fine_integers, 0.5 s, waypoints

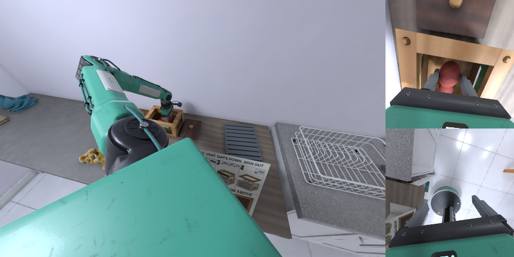R 430 -330 293, 0 0 -100, -34 -94 0, 110. L 309 742 84, 0 1 -100, -73 -68 0, 51. Base. Head 58 48. Camera 95 68 748, 35 57 -75, 85 -53 0
42972,-32994,29255,-30950,5378,17,11000,30938,74213,8398,-28776,12477,37,5150,0,0,0,10123,8394

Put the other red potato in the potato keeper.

42920,-33031,29263,-30944,5378,16,11000,30919,74145,4392,-28766,12460,37,4687,-3,-3,5,10105,8394
